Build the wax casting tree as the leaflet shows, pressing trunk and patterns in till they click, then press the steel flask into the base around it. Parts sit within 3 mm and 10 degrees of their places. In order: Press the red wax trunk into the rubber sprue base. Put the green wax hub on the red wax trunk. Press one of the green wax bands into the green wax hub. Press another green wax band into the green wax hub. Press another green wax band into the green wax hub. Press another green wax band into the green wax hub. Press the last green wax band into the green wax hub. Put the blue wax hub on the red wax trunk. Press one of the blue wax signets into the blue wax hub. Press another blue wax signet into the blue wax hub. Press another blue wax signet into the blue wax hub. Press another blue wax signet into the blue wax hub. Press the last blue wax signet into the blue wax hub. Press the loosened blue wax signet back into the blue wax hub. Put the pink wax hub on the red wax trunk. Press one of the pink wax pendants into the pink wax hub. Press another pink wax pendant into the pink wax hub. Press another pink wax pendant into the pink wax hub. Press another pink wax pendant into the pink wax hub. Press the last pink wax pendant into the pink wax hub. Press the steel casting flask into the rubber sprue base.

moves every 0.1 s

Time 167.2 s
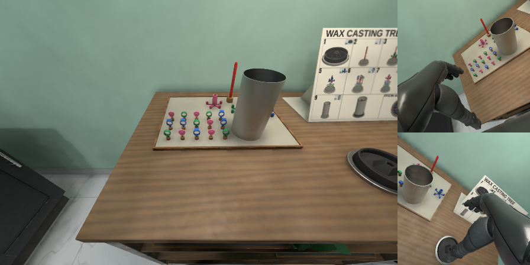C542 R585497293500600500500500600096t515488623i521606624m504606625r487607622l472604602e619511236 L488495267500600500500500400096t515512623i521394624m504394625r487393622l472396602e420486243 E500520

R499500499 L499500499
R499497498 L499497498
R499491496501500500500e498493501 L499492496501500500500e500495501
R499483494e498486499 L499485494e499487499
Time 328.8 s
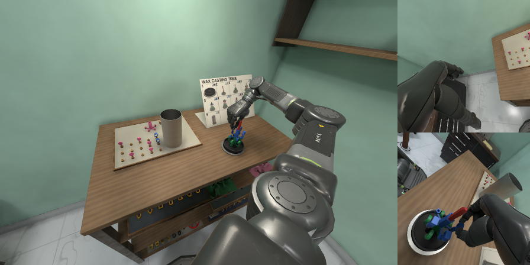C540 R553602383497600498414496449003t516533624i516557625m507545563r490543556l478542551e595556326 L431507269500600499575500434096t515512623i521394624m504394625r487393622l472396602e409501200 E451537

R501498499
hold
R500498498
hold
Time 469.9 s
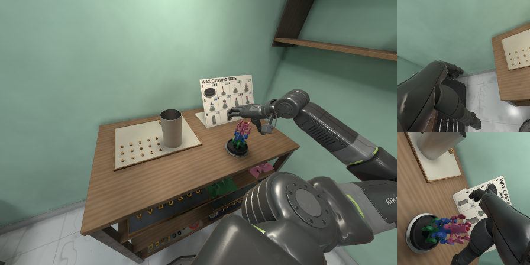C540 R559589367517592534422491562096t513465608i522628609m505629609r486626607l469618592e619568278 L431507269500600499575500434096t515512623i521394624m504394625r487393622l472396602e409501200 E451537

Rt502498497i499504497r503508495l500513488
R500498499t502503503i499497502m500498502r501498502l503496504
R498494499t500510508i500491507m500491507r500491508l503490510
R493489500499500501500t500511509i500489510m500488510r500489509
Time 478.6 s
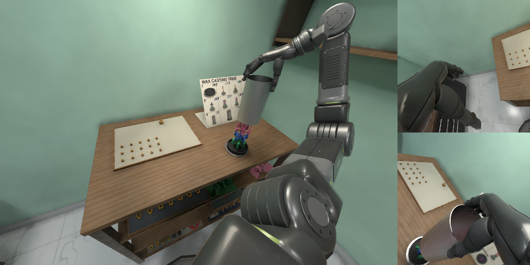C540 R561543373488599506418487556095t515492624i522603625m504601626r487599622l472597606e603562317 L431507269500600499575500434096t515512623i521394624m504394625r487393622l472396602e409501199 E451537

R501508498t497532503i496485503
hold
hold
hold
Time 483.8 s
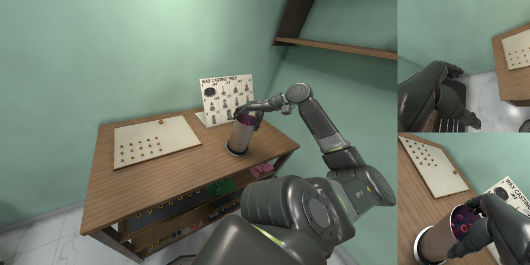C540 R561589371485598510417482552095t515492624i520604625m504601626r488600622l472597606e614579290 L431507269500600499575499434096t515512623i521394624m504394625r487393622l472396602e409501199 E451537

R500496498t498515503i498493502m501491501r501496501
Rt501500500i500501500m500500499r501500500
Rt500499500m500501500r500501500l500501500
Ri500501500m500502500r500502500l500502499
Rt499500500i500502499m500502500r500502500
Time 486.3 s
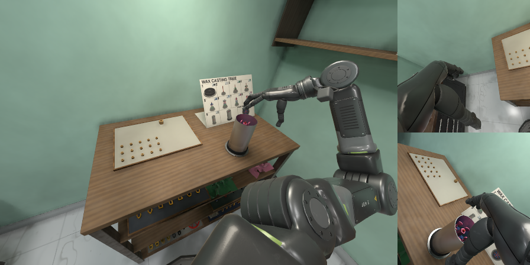C540 R565567353486598511417482552096t516479618i521613621m504616620r487616617l472613596e615579288 L431507269500600499575500434096t515512623i521394624m504394625r487393622l472396602e409501200 E451537

R502498490
hold
hold
hold
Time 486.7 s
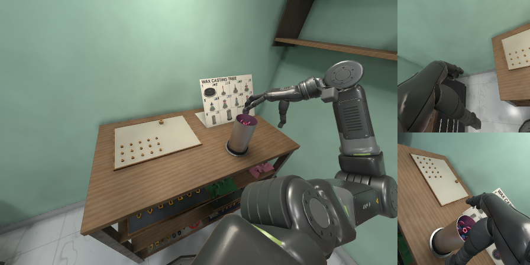C540 R565567352486598510417482552096t516479618i521614621m504616620r487616617l472613596e615579287 L431507269500600499575500434096t515512623i521394624m504394625r487393622l472396602e409501200 E451537

hold
hold
hold
hold
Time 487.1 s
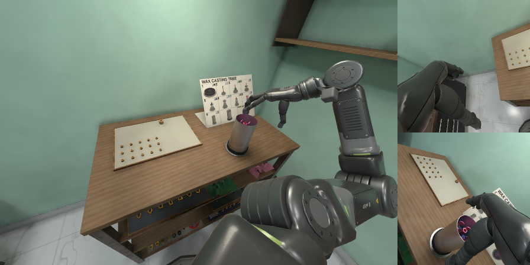C540 R565567352486598510417482552096t516479618i521614621m504616620r487616617l472613596e615579287 L431507269500600499575500434096t515512623i521394624m504394625r487393622l472396602e409501200 E451537

done
